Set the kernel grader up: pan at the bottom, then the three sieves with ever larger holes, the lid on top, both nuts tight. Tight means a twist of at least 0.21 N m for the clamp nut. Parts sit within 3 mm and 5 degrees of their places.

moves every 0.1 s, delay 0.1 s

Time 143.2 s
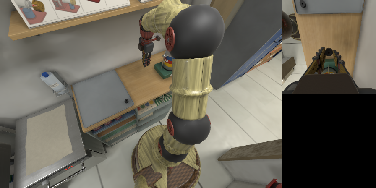C558 R515641407499600506449494586028e530534305

R548477514500487499500
R548478516500487499500
R549479517500487499500
R549480518500488499500
R548483520500488499500
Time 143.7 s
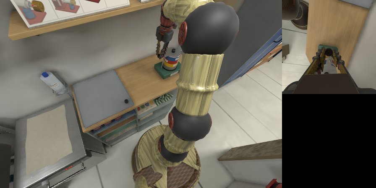C558 R540630416497600505430494571028e538535310

R547485522501489499500
R546487524501490499500
R545489526501491499500
R544492529500492499500
R543494531501494499500
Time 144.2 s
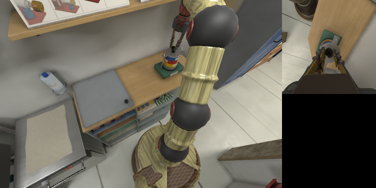C558 R565625429497600505418494557028e547542323

R542498532501495499500
R538501530
R529509525501499500500
R520515517
R509515508
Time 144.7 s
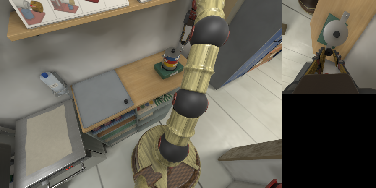C558 R582629443496600505415494553028e556555338

R502510501501500499500
R499505498
hold
hold
hold
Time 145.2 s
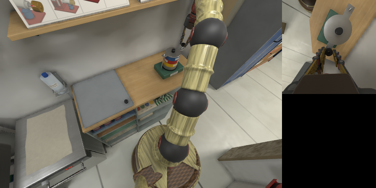C558 R583632444497600505415494553028e556556339

R499499498
hold
R498499497
R497501497
R497503498
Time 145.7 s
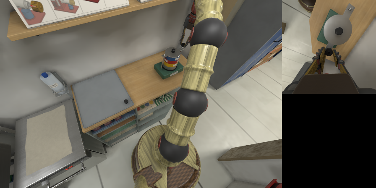C558 R583632444497600505415494553028e556556339

R499503498
R500503498
R500503498
R499503498
hold
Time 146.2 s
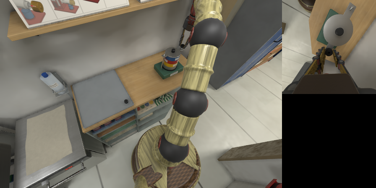C558 R583635444497600505415494553028e556556339

hold
hold
R499502498499525501500
R499506498498550502500
R499506498498560503500
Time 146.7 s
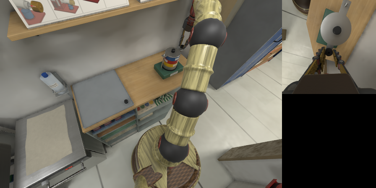C558 R583637444498600505439495579028e556556339

R498503498498560503500
R498503498498561504500
R498503498498561504500
R498503498498561504500
R498503498498561504500
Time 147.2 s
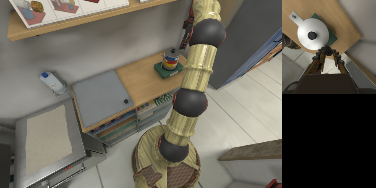C558 R583637444499600505543496590028e555556340

R498503498498561504500
R498503498498561504500
R498503498498561504500
R498503498499561504500
R498503498499561505500
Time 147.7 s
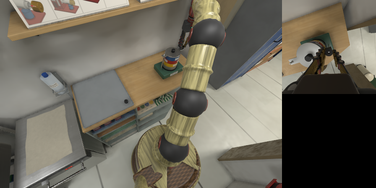C558 R583637444499600504600501500028e555556340

R498502499499561505500
R498502499499561505500
R498502499499561504500
R498502499500561504500
R498502499500561504500
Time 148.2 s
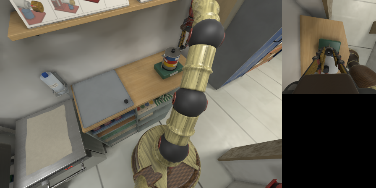C558 R583637444499600503554503416028e556557341

R498502499500561504500
R498502499500561504500
R498502499500561504500
R498502499500561503500
R498502499499561503500
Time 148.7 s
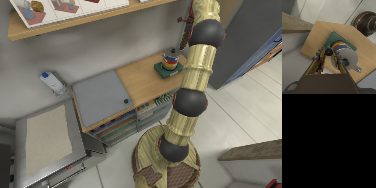C558 R583637444498600504448503415028e556557341

R499502499499561504500
R499502499499561504500
R499502499499557504514
R499502499499536503512
R499502498499514502500
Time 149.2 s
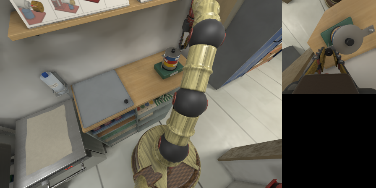C558 R583637444499600504400498506028e556557340

hold
R499501498500500501500
R499498498
hold
hold
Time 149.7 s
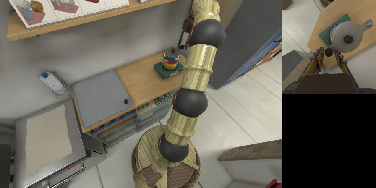C558 R582638444498600504400497508040e556557340

hold
hold
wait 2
R498497497
hold
hold
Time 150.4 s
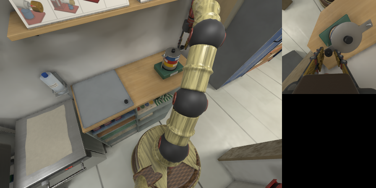C558 R582638444498600504400497508040e556557339

R499498498
hold
R500498498500499500500
R501497498501482499500
R502496499502458498500
R501496499502443498500
R500497499501440497500
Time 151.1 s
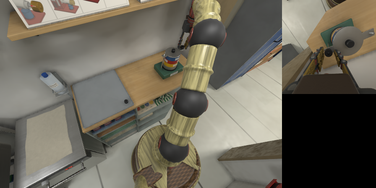C558 R583637444498600505405499469040e556556339

R500498498501439497500
R499498498502439497500
R500498498502439497500
R500498498502439497500
R500498498501439497500
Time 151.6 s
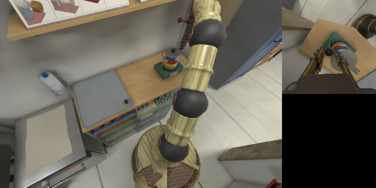C558 R583637444498600505486504401040e556557339

R499498498501439497500
R499498498501439497500
R499498498502439497500
R500498498502439497500
R500498498502439497500
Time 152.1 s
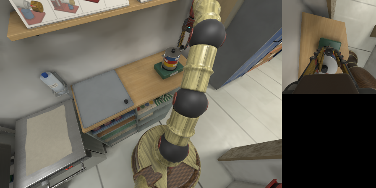C558 R583637444497600505583505445040e556556339

R500499499501439497500
R499499499501439497500
R499498499502439497500
R499497498502439497500
R500497497502440497500
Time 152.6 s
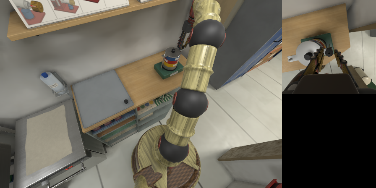C558 R583637444497600504586500551040e556557339

R500498498502440497500
R500499499502439497500
R499499499501439497500
R499498498501439497500
R499497498502439497500
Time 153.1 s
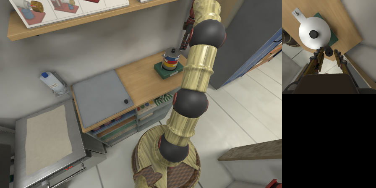C558 R583638444497600504492496600040e556557340

R500497498502439497500
R500498498502440497460
R499498498501457498500
R499498498501481499500
hold
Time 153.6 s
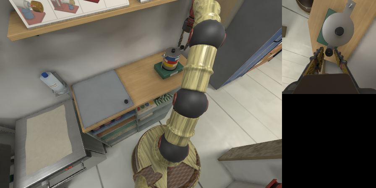C558 R583637444497600504415496552040e556557339

Re502500506
R500498498500500500500
hold
hold
hold
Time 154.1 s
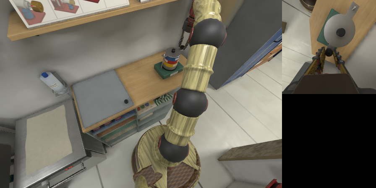C558 R583637444498600504414496551028e556556339

hold
hold
hold
R500499499499525501500
R500499499499549502500
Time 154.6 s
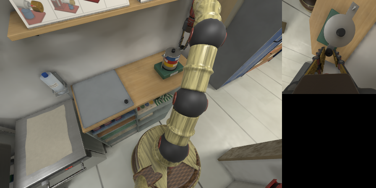C558 R583637444497600504416495554028e556556340

R500499498499560503500
R500499498499561503500
R500499498499562504500
R500499498499562504500
R500499497499562503500
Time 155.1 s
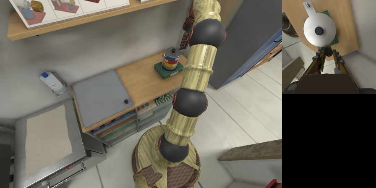C558 R583637444497600504509496600028e556556339

R500499497498562503500
R500500497498561503500
R500500497498561504500
R499499497498562504500
R499499497497562504500
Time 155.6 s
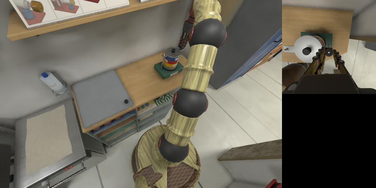C558 R583637444498600506593500536028e556556339

R499499497498562504500
R499499497498561504500
R499499497499561505500
R498499497499561505500
R498499497499561504500
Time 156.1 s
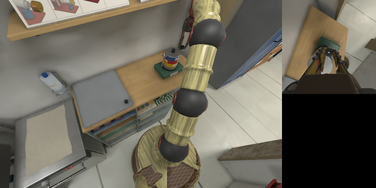C558 R583637444499600504580503440028e556557339

R498499497499561504500
R498499498500562504500
R498499498500562504500
R498499498499561504500
R498499498499561503500
